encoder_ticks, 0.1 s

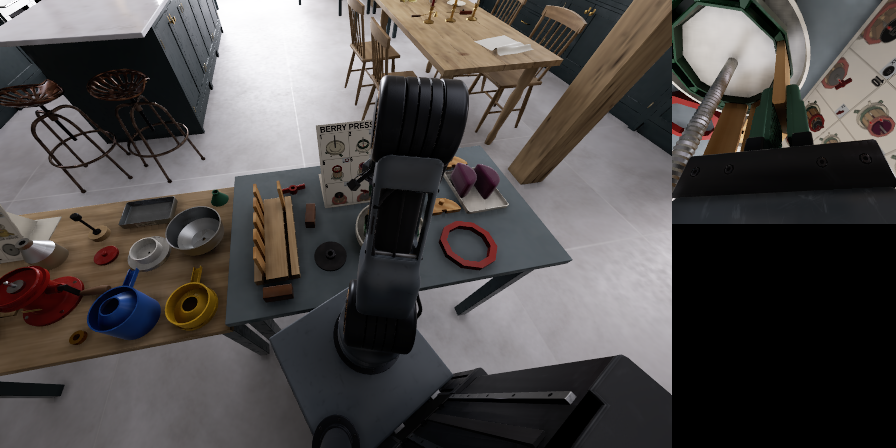R joints 41 22 114 0 44 35, 371 -268 941, 0 0 -100, 97 25 0, 9. Torso joints 505. Base. Camera 0 127 1522, 48 -31 -82, -55 -84 0
2510,2298,3344,2045,2551,2447,9,505,0,0,2048

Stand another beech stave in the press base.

2510,2308,3344,2045,2541,2447,0,505,0,0,2048
